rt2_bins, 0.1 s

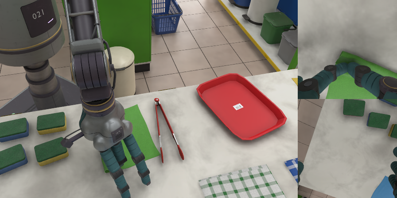R 523 -664 276, 0 0 -100, 34 94 0, 202, tips 0 -119 232, 37 116 235, 0 116 235, -37 116 235. L 754 -320 31, 6 -2 -100, -95 32 -7, 0, tips 0 13 231, 37 -124 232, 0 -8 234, -37 -124 232. Camera 1102 -658 797, -37 58 -72, 85 53 0

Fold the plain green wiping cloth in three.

0 128 128 128 128 128 128 0 128 128 128 128 128 128 128 128 128 128 128 128 130 130 128 128 128 128 255 128 128 128 128 128 128 128 128 128 128 128 128
